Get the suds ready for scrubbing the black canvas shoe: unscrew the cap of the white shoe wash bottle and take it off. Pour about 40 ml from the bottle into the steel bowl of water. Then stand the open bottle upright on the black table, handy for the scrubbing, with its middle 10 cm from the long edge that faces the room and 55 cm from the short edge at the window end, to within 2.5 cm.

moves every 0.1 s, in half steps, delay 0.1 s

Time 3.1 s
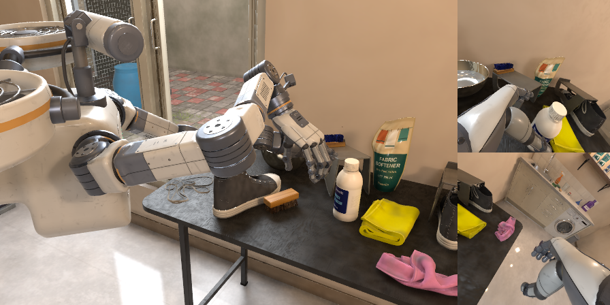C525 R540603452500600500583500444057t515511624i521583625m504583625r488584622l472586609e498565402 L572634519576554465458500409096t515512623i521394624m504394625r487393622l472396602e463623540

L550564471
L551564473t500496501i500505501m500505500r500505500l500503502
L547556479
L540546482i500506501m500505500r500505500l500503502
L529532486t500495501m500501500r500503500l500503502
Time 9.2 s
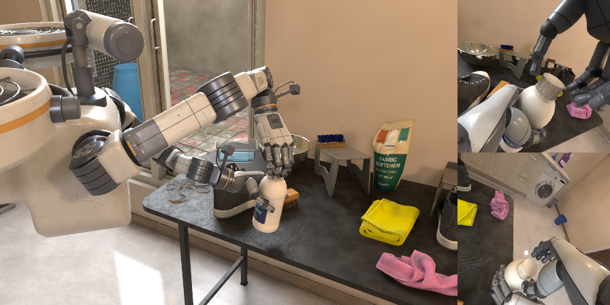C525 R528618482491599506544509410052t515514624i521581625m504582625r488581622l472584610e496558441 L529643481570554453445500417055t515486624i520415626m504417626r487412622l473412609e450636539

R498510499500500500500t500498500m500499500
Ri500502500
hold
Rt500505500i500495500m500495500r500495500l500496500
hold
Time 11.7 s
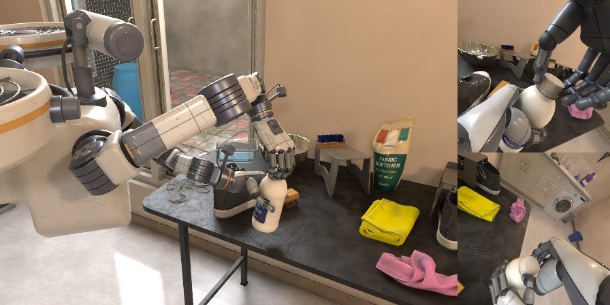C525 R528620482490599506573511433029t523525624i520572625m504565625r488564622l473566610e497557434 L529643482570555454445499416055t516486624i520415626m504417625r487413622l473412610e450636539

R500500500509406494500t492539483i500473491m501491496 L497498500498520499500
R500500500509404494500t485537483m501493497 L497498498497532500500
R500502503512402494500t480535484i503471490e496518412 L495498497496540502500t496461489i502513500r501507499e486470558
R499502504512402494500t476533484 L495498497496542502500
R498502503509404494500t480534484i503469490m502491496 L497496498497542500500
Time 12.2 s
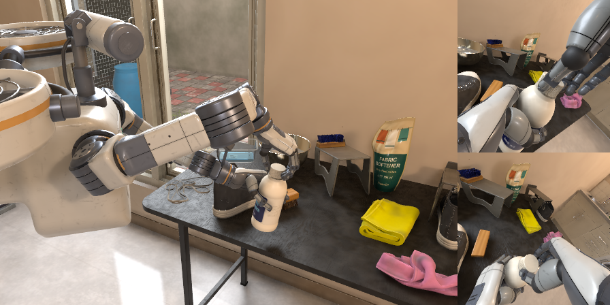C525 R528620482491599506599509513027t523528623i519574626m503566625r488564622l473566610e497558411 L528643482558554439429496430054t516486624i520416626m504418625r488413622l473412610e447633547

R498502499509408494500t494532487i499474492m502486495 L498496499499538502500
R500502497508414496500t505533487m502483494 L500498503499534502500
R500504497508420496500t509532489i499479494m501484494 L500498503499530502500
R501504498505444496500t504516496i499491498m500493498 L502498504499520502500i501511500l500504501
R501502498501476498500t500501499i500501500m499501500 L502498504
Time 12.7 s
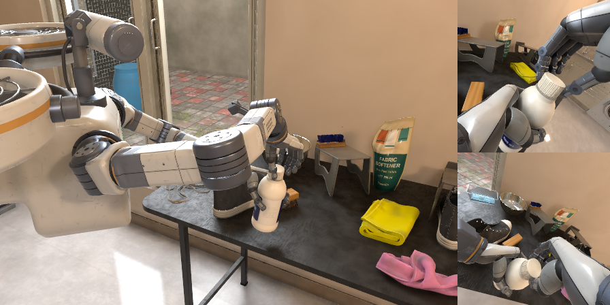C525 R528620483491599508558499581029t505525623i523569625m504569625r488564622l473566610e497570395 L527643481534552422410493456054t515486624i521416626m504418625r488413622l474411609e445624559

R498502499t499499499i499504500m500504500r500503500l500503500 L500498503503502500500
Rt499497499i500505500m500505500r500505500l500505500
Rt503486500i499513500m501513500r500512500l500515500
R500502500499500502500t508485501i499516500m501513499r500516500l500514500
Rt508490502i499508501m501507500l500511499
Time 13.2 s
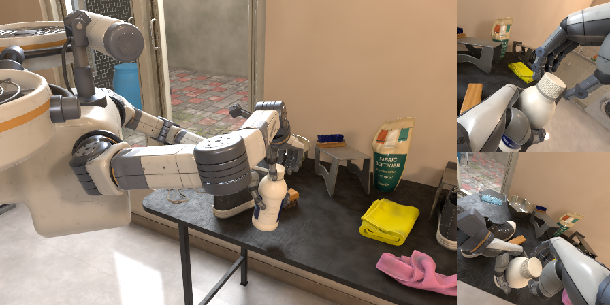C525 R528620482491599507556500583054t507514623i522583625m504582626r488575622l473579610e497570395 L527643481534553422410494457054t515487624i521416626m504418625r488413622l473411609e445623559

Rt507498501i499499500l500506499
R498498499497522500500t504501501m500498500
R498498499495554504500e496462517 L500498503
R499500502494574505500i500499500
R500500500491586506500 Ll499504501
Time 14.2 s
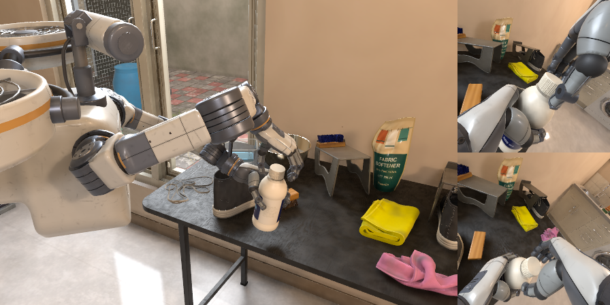C525 R528620482491599506599510486056t514511624i521582625m504582625r488582622l473585609e497557413 L527643481534553422410494457054t515487624i521416626m504418625r488413622l473411609e445622560

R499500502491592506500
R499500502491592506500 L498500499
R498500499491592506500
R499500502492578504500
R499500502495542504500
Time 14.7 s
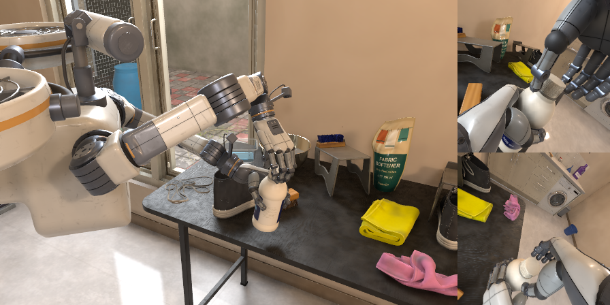C525 R528620482491599506553510416056t514511624i521582625m504582625r488582622l473585609e497557436 L527643481534553422410494457054t515487624i521416626m504418625r488413622l473411609e445622560

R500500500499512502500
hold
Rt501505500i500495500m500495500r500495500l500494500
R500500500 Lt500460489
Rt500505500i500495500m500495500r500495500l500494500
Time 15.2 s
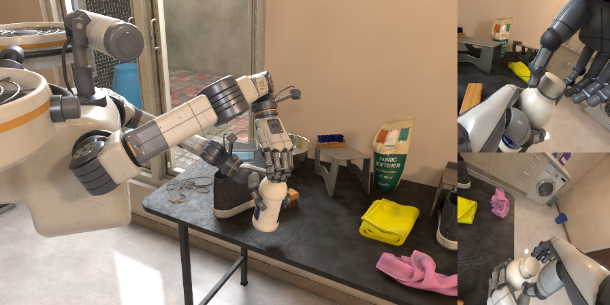C525 R528620482490599506543510410051t515513624i521580625m504580625r488580622l473581609e496559440 L527643481534553422410494457054t515487624i521416626m504418625r488413622l473411609e445622560

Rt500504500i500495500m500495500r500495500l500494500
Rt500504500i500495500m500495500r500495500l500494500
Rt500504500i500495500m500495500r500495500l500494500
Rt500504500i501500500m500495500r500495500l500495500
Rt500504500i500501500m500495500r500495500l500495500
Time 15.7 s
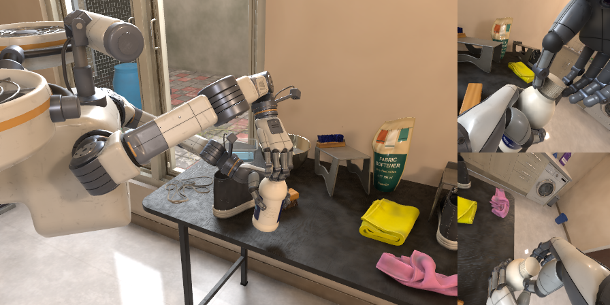C525 R528620482491599506543510410038t515520624i521573625m504572625r488572622l472572609e496559440 L527643481534553422410494457054t515487624i521416626m504418625r488413622l473412609e445622560

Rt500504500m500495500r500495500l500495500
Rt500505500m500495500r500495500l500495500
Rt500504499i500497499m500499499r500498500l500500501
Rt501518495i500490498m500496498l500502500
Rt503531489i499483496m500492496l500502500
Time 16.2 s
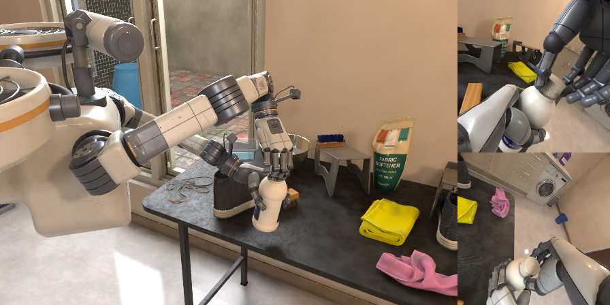C525 R528620482491599506543510410033t515523624i521574625m504569625r488565622l472567609e496559440 L527643481534553422410494457054t515487624i521416626m504418625r488413622l473412609e445622560

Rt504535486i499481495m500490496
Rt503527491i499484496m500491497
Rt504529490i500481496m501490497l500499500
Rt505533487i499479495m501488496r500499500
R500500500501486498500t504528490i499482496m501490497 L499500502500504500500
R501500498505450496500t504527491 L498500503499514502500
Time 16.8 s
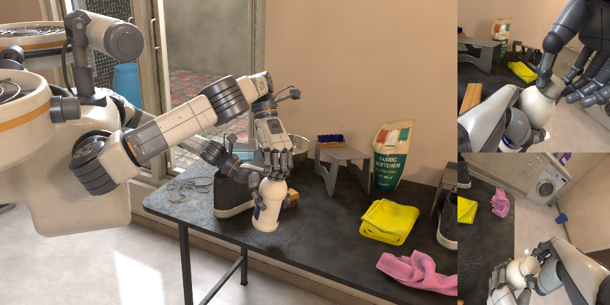C525 R528620482491599506543510410029t514526624i522574625m504568625r488566622l472568609e496559440 L527643481533553422410494457054t515487624i521416626m504418625r488413621l473412609e445622560

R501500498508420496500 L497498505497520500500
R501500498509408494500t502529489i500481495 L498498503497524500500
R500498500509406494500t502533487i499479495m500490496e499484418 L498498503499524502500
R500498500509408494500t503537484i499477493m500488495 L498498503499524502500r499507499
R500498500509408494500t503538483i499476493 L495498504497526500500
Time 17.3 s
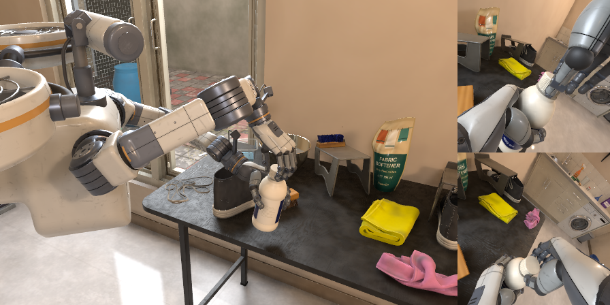C525 R528620482490599506590511459029t516526624i521574625m504568625r488565622l472567609e497555424 L526643481518552416404491473054t516486624i521416626m504418625r488413621l473412610e447615564

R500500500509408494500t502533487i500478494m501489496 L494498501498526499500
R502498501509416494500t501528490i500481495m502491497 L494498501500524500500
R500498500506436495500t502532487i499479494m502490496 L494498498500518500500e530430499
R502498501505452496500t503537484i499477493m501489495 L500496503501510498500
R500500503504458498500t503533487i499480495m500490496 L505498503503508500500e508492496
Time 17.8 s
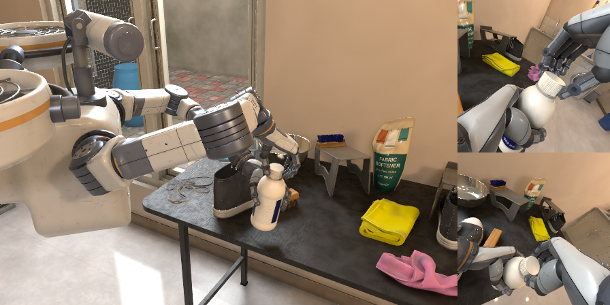C525 R528620482491599506594506534029t515526624i521573625m504567625r488565622l472567609e497560404 L524643482500550413401490494054t516486624i520416626m504418625r487413621l473412610e453597566

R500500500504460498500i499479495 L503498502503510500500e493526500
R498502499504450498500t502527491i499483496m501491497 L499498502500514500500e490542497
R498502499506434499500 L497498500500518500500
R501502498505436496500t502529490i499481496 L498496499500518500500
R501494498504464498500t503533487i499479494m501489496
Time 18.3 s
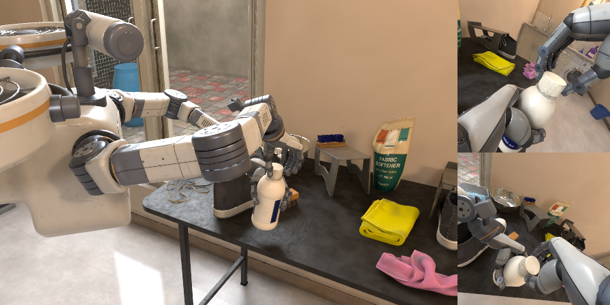C525 R528620482490599507568502573029t515526624i521574625m504568625r488565622l472567609e496567396 L524643482490550414401489505054t515487624i521416626m504418625r487413621l473412610e452603565

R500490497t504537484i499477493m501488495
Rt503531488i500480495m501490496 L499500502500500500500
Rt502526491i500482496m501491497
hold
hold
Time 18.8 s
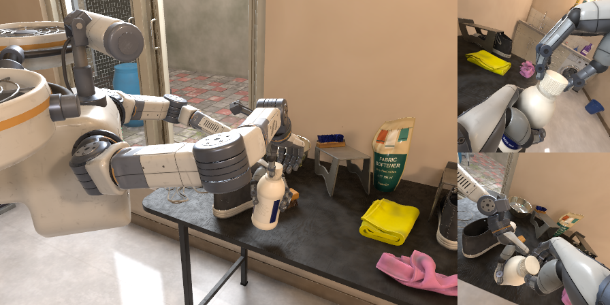C525 R528618482490599507556500583029t515526624i522573625m504568625r488565622l472567609e496569395 L524642482487549414401489509054t515486624i521416626m504418625r487413621l473412610e452605564

R500486500
R500474500
R501462498
R505462496
R509472487498504499500
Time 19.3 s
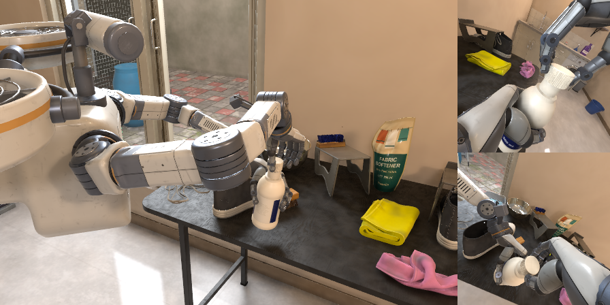C525 R528614482490599507556500583029t515526624i522574625m504568625r488565622l472567609e496568395 L524642482487549414401490509054t515486624i521416626m504418625r487413621l473412610e452605565

R516488474498510499500 L500496503502500501500
R529502459497520498500e486492478 L498484516504498501500
R539514452497526498500 L497470532509494501500
R544538462497528498500 L498452555515488503500
R546566476497528498500 L500434573522484503500
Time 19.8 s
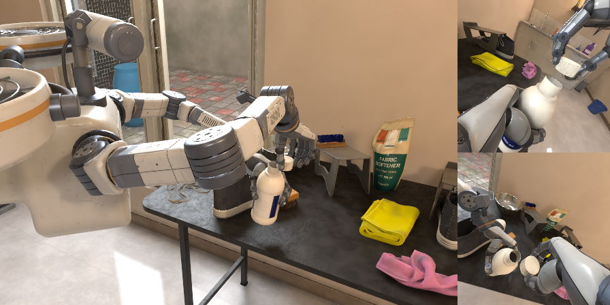C525 R535611474492600506566500575029t515526624i522574625m504568625r488565622l472567609e494566391 L524639485488552415401489507054t515486624i521416626m504418625r487413621l473412610e451601567

R545586488497528498500t503528490i498481495m500490496 L503424583524482505500e464416531
R543592491495528497500t503532487i498478494m500489495 L503422583524482505500e465428522
R549594490495526497500t504536485i498476493m501488495 L498422582525480503500e460442518
R554594489497526498500t504538483i499475492m501487495 L494428581527480504500e461452514
R554594489497528498500 L493444586525480506500e466466510
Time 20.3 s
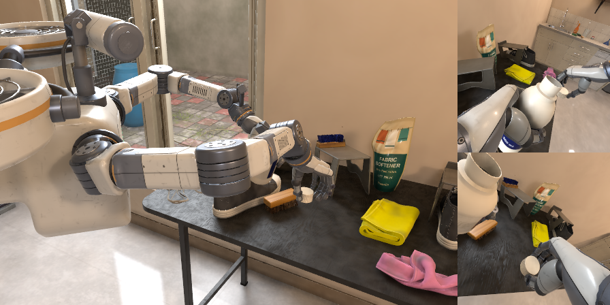C525 R548633469495600504583502555029t515527624i521574625m503567625r488565622l472567609e497572395 L524621507500568427402486487054t515486624i521416626m504418625r487413621l473412610e441582574

R554592487496528495500 L496462593527480507500e470474508
R558588480496530495500 L496478595530480506500e474480506
R560584474496532495500 L497488598531478505500e478482504
R554574472495528497500 L498494599531476505500t499461489m501514496r501508500
R543566477497524498500 L499498605531476505500
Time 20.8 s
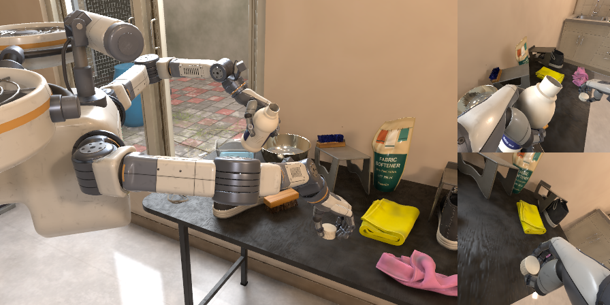C525 R563657464498600501595501531028t515527624i520574625m503567625r488565622l472567609e502584405 L523612532509584447408488464054t515486624i521416626m504418625r487413621l473412610e433575576

R529554486500516497500 L498498604531476508500
R513542495 L498496604533476506500
R504526501t503534486i500477493m501489496 L498498599531476505500
R499516502t502524492i500484496m501492497 L497502598531476505500
Rt501508498i500494499m500497499 L498502596533478506500e504492498
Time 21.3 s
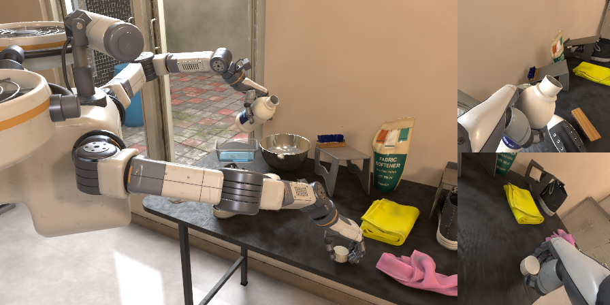C525 R569671461500600500598500520028t515527624i521574625m503567625r488565622l472567609e503592411 L523612562514596476419497442054t515487624i521416626m504418625r488413621l473412610e430574577

R500502500t500499500i499501500m500501500r500501500l500501500 L498504596533476506500e508488496
Rt500497500i499503500m500503500r500504500l500504500 L499514592530478506500
R500500500t500496500i499505500m500505500r500506500l500506500 L499530592528478505500
R500490500t500482500i500517500m500517500r500519500l500518500 L499550585527480504500
R500480497t500484500i500514500 L501566582527480504500
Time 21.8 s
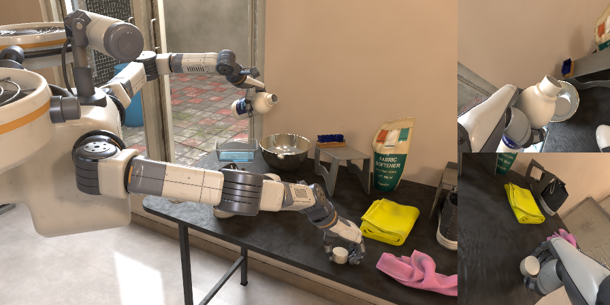C525 R569672461500600500598500520035t515523624i520577625m503570625r488568622l472571609e503593412 L522616589511599505433511427054t515487624i521416626m504418625r488413621l473412610e431573576

R500462490t500489500i500505500m501510500 L502570577527480504500
R499446480t500498500i500496500 L502572577525480506500
R497436459 L504568574524482505500e542518486
R494434439 L504562567522484503500
R494434425 L503544551518488503500
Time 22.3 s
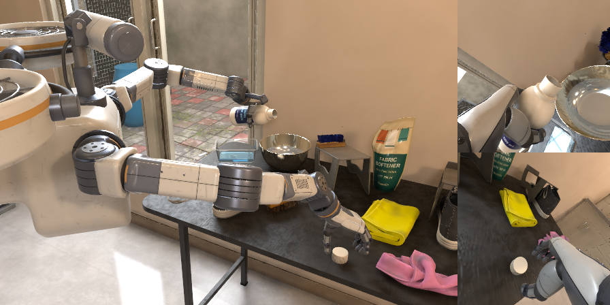C525 R569660457500600500598500520061t515509624i521586626m504585625r488585622l472586609e502586405 L522634611503596529446526420054t515487624i521416626m504418625r488413621l473412610e440579574

R495438421 L500530532512492501500
R493440417 L500516514507496500500
R493444417e464474440
R493440417e462472446
R495434418e461478451
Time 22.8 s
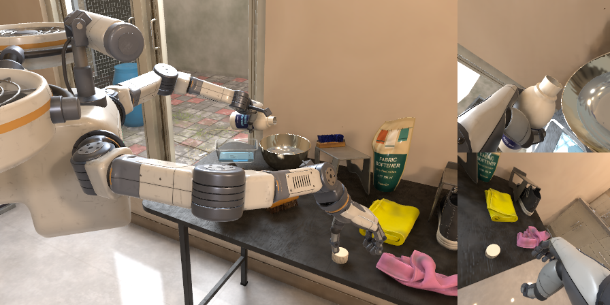C525 R568643435501600500598499520061t515509624i521585626m504585625r488585622l472586609e494578386 L522642620500592538452533419054t515487624i521416626m504418625r488413621l473412610e445583572

R495436423
R496444429
R497460446
R498474469
R499488487
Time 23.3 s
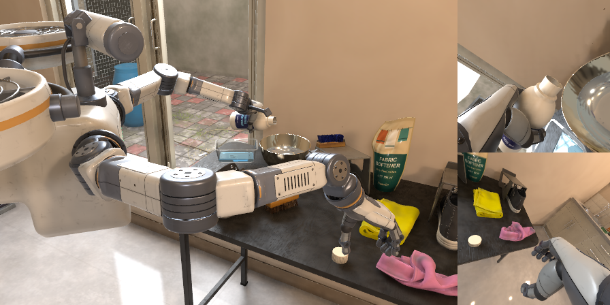C525 R566628416500600500598500520061t515509624i521585626m504585625r488585622l472586609e484574375 L522642620500592538452534419054t515487624i521416626m504418625r488413621l473412610e445583572

R501496496 L500498500
hold
hold
L500502500507506507500
L500504500514510515500t500460490l501503501
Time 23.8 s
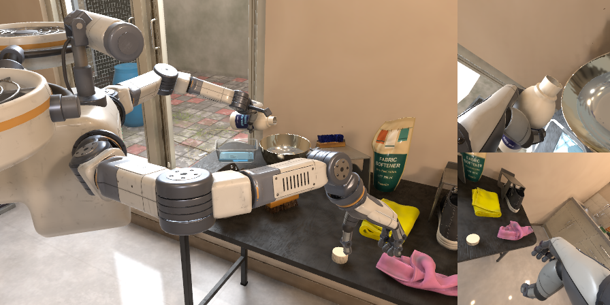C525 R566627414500600500598500520061t515509624i521585626m504585625r488585622l472586609e484574375 L522642620500592538452533419054t515487624i521416626m504418625r488413621l473412610e445583572

L500494497517508522500
R498500499 L500480497517502524500t504455486i499517499m500515497r500506500l499500500
L502474497519500525500t504454485i499520497m500518497l499500500
L505476496519500525500
L504484498513500516500
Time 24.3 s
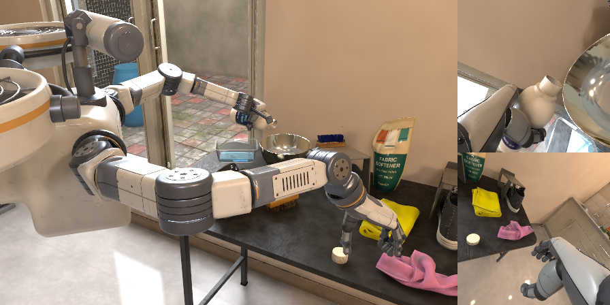C525 R566627414500600500598500520061t515509624i521585626m504585625r488585622l472586609e484574375 L522639620485584552441534427053t516486624i521418625m504418625r487413621l472412609e450582570

hold
hold
Lt503454485i500518498m500519496
R500500500
L498500499497500498500
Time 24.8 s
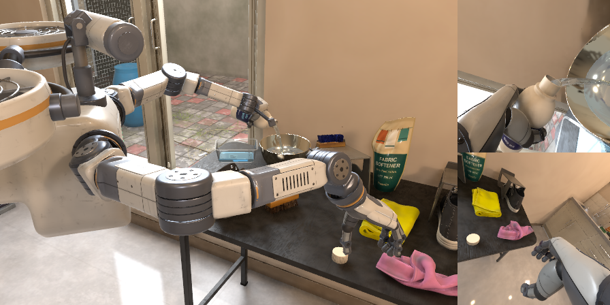C525 R566627414500600500598500520061t515509624i521585626m504585625r488585622l472586609e484574375 L522637620479580556439534429052t517486624i520419625m504418626r487413622l472412610e452582568

L497508500491500489500
L496516502483500478500
L493522503481500475500
L497522500480500473500
L498506499480500473500
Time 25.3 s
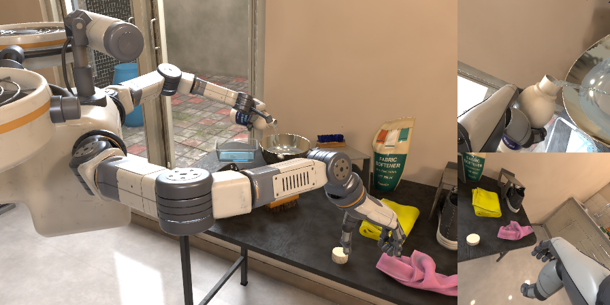C525 R566627414500600500598500520061t515509624i521585626m504585625r488585622l472586609e484574375 L521640620490587548443535425052t517486624i520419625m504418626r487413622l472412610e447583571

L501486498481500475500
L501484498488500482500
hold
hold
hold
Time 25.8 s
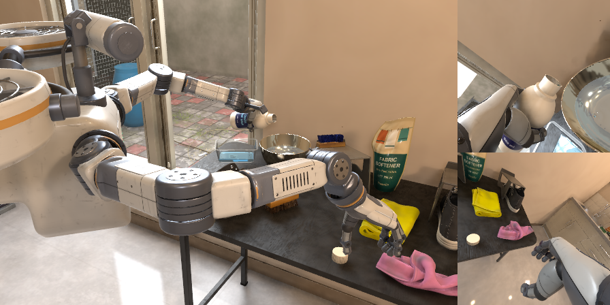C525 R566627414500600500598500520061t515509624i521585626m504585625r488585622l472586609e484574375 L522640619507593536449534421052t517486624i520419625m504418626r487413622l472412610e441583574

hold
hold
L500498500
hold
hold
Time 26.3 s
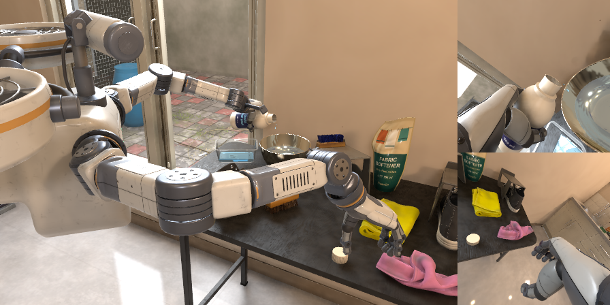C525 R566627414500600500598500520061t515509624i521585626m504585625r488585622l472586609e484574375 L522640619507593536449534421052t517486624i520419625m504418626r487413622l472412610e441583574

hold
hold
hold
hold
hold
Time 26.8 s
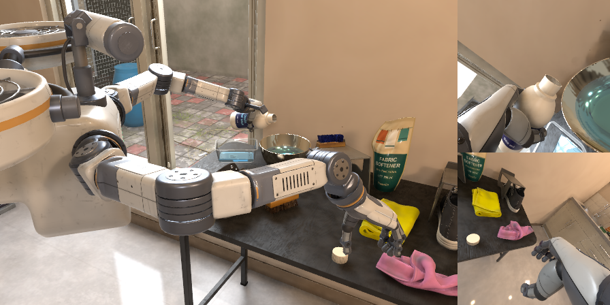C525 R566627414500600500598500520061t515509624i521585626m504585625r488585622l472586609e484574375 L522640619507593536449534421052t517486624i520419625m504418626r487413622l472412610e441583574

hold
L502488487498500499500
L505476472496500495500e496486502
L512458452494498488500e492476501
L516446436490498483500
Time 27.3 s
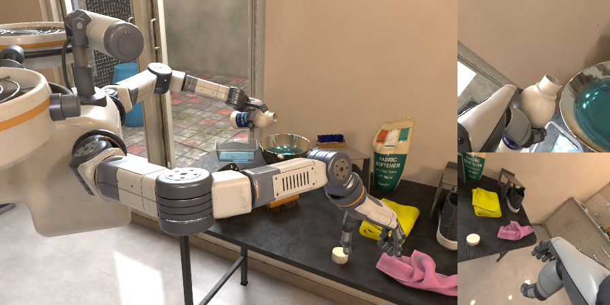C525 R566627414500600500598500520061t515509624i521585626m504585625r488585622l472586609e484574375 L523638616508593535450534421052t517486624i520419625m504418626r487413622l472412610e440582574

L519438421488498482500
L521434415487500481500
L522434413487500481500
L524436414487498481500
L523448409485498480500e517478490
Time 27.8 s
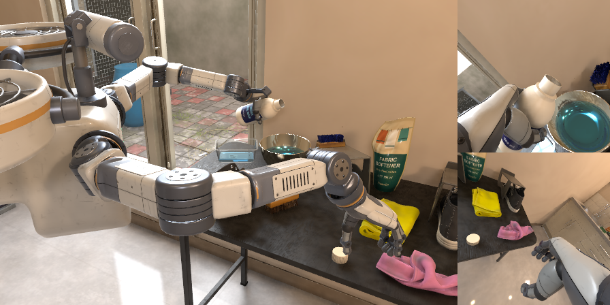C525 R566627414500600500598500520061t515509624i521585626m504585625r488585622l472586609e484575375 L529622595525594525457534416052t517486624i520419624m504418626r487413622l472412610e438577575

L520464402485500477500e517482490
L518482398485500477500e523492489
L520496396485498477500e529500486
L525502392483498476500e541506480
L527502392483500476500e548506473
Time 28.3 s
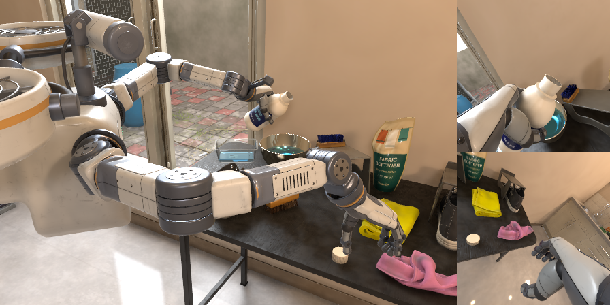C525 R566627414500600500598500520061t515509624i521585626m504585625r488585622l472586609e484574375 L535614569544589513465530411052t517486624i520419624m504418626r487413622l472412610e444574572

L526498391483500476500e548500470
L521496390483498476500e553504464
L524500390483498476500e557510457
L526508394486498475500e558516453
L526518398486500475500e556524449
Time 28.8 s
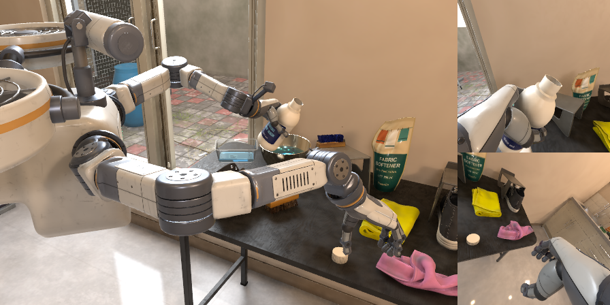C525 R566627414500600500598500520061t515509624i521585626m504585625r488585622l472586609e484574375 L543613538564577501473523407052t517486624i520419624m504418626r487413622l472412610e458576563

L522530403485500477500e551536448
L521548412485500480500e548556446
L518562415487500481500e538584443
L518570415487500481500e529606438
L520572416486498478500e518612429
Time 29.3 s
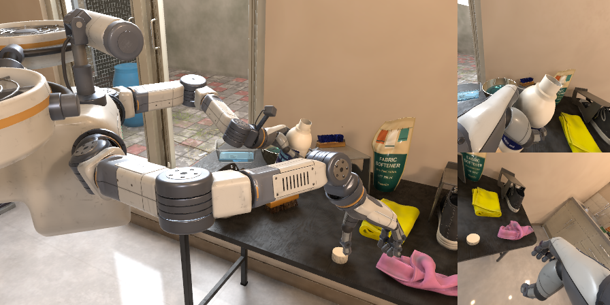C525 R566627414500600500598500520061t515509624i521585626m504585625r488585622l472586609e484574375 L549623512579561492478516404052t517486624i520419624m504418626r487413622l472412610e471589548

L520574416488498479500e508608423
L522572417488500479500e496600416
L521572422488500482500e485594411
L518570429490500483500e479578412
L512556452494500488500e479554433
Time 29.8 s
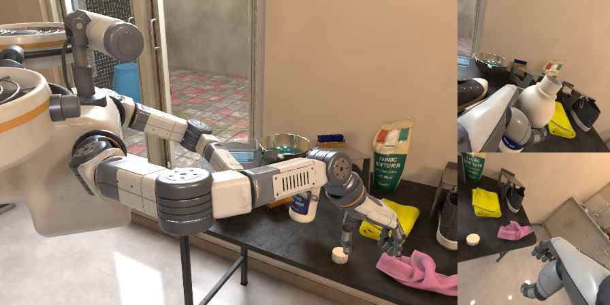C525 R566627414500600500598500520061t515509624i521585626m504585625r488585622l472586609e484574375 L556644488589543487482507402052t517486624i520418624m504418626r487413622l472412610e471621522

L506538475496500495500
L502522494
L500514500t501464491i500514499m500514497r500505500
Lt500487498i500505500m500505499r500502500
L500500500t500501500i500499500m500499500r500499500l500499500
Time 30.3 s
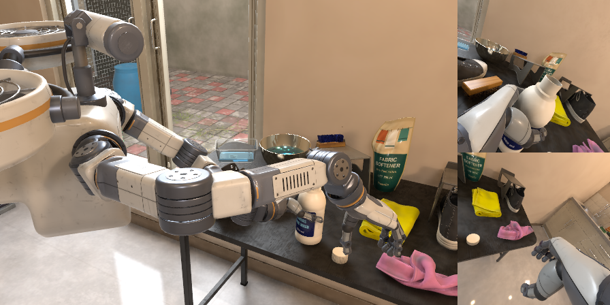C525 R566627414500600500598500520061t515509624i521585626m504585625r488585622l472586609e484574375 L557652483591539486483505402053t517486624i520418624m504418626r487413622l472412610e469625516

Lt500503500i500497500m500497500r500497500l500497499
Lt500504500i500495500m500495500r500494500l500495498
Lt500516500i500483500m500484499r500485500l500488495
L500500500500500500500t499525498i501478499m500477499r500484500
Lt499519499i501481498m500482499l500490495
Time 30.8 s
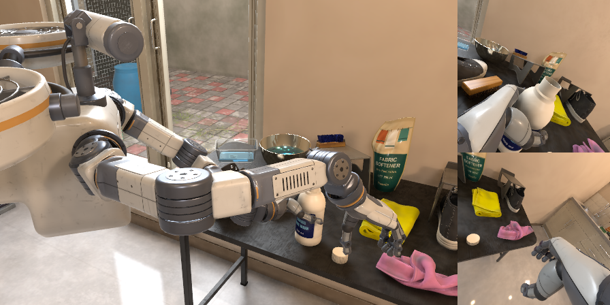C525 R566627414500600500598500520061t515509624i521585626m504585625r488585622l472586609e484574375 L557652483591539486482505402068t517494624i520410625m504411626r487406622l472406607e469625516

Lt499509499i501490498r500494500
Li501495498
Li501499499
Lt500499500i500501500l499498499
Li500500499
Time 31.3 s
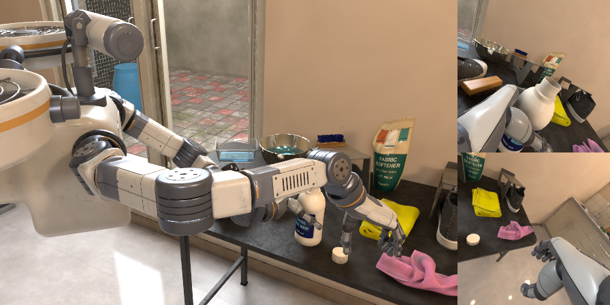C525 R566627414500600500598500520061t515509624i521585626m504585625r488585622l472586609e484574375 L557652483591539486482505402096t515513623i522392623m503393625r487393622l473398603e469625516

hold
hold
hold
hold
hold
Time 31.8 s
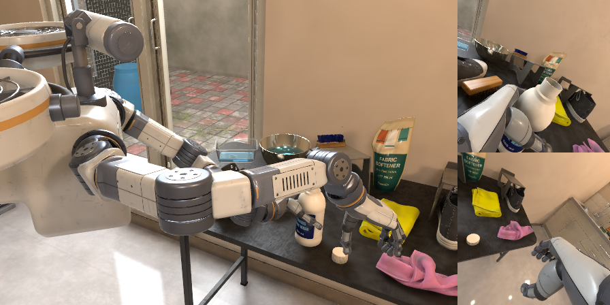C525 R566627414500600500598500520061t515509624i521585626m504585625r488585622l472586609e484574375 L557652483591539486482505402096t515512623i521395624m503393625r487393622l472396602e469625516

L492496501
L482490504e490512515
L464476506e477526525
L444464507e467534533
L429450511i500498499e461538534
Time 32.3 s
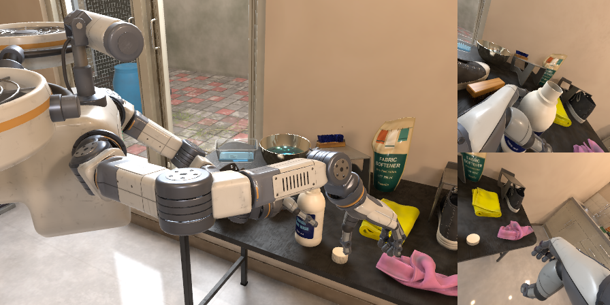C525 R566627414500600500598500520061t515509624i521585626m504585625r488585622l472586609e484574375 L553649484591539485482505402096t515512623i521395625m503393625r487393622l472396602e467628520

L420442512e456538530
L418442513i500498499e452540520
L422448513i500497499e455534512
L443462511e471520509
L467474509e482512504
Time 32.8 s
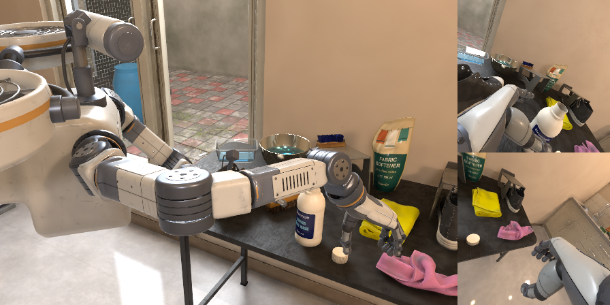C525 R566627414500600500598500520061t515509624i521585626m504585625r488585622l472586609e484574375 L532635487591539485482505402096t515512623i521398625m503393625r487393622l472396602e455637526

L485488504e490508500
hold
L500500500
hold
hold
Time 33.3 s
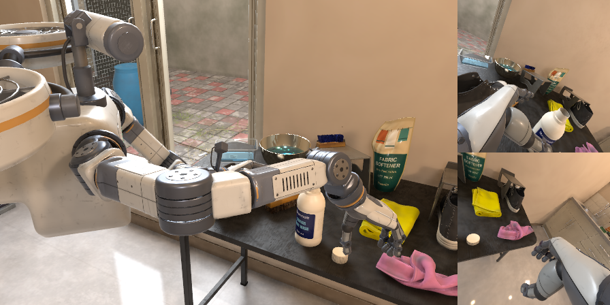C525 R566627414500600500598500520061t515509624i521585626m504585625r488585622l472586609e484574375 L528632488591539486482505402096t515512623i521396625m503393625r487393622l472396602e453639527

hold
hold
hold
hold
hold
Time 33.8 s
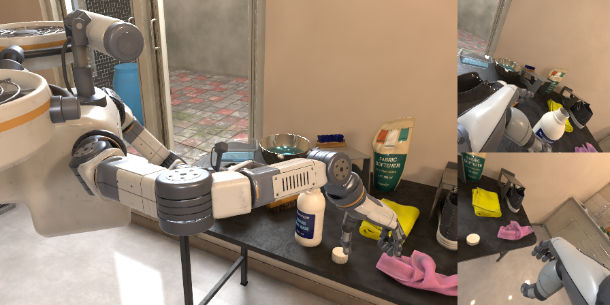C525 R566627414500600500598500520061t515509624i521585626m504585625r488585622l472586609e484574375 L528632488591539486482505402096t515512623i521396625m503393625r487393622l472396602e453639526

hold
hold
hold
hold
hold
